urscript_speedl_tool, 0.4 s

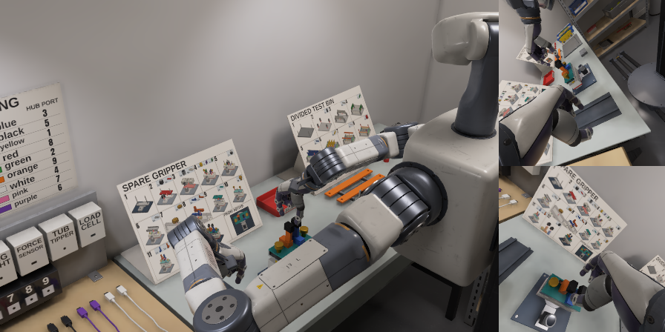R 110 856 1222, 0 100 0, -69 0 72, 25, tips 15 19 125, 15 74 126, 7 43 74, -10 40 66, -22 39 59. L -44 890 985, 0 100 0, -66 0 -75, 25, tips 15 -19 124, 15 -74 125, 6 -44 74, -10 -40 66, -21 -39 60. Base. Camera 1059, 0 50 87, 100 0 0

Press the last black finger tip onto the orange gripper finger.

speedl(in_tool([0.001, 0.001, 0.057, 0.00, 0.00, 0.00]), a=5) # right
rq_move(190) # right
set_thumb([0.000, 0.000, 0.000]) # right
set_index([0.000, 0.000, 0.000]) # right
set_middle([0.000, 0.000, 0.000]) # right
set_ring([0.000, 0.000, 0.000]) # right
set_little([0.000, 0.000, 0.000]) # right
speedl(in_tool([0.000, 0.000, 0.000, 0.00, 0.00, 0.00]), a=5) # left
rq_move(190) # left
set_thumb([0.000, 0.000, 0.000]) # left
set_index([0.000, 0.000, 0.000]) # left
set_middle([0.000, 0.000, 0.000]) # left
set_ring([0.000, 0.000, 0.000]) # left
set_little([0.000, 0.000, 0.000]) # left
set_base([0.000, 0.000, 0.000])
